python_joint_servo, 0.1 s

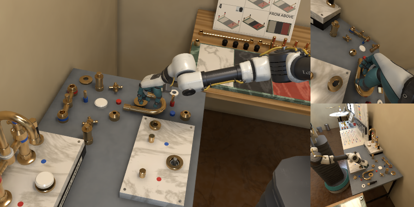R joints -16 58 87 36 -40 38, 378 -599 88, 0 0 -100, 89 -46 0, 28, tips 15 22 126, 23 75 128, 6 53 116, -10 40 66, -21 39 59. Torso joints 453. Base. Camera 504 299 938, -12 -72 -69, -99 9 8
arm.servo_j([-0.277, 1.015, 1.514, 0.625, -0.703, 0.667])
arm.gripper.move(0.028)
arm.move_thumb(0.015, 0.022, 0.126)
arm.move_index(0.023, 0.075, 0.128)
arm.move_middle(0.006, 0.053, 0.116)
arm.move_ring(-0.010, 0.040, 0.066)
arm.move_little(-0.021, 0.039, 0.059)
torso.move(0.453)
base.move(0.000, 0.000, 0.000)

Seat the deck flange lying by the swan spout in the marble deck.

arm.gripper.move(0.064)
arm.move_thumb(0.016, -0.008, 0.124)
arm.move_index(0.017, 0.103, 0.125)
arm.move_middle(0.006, 0.043, 0.079)
arm.move_ring(-0.010, 0.040, 0.065)
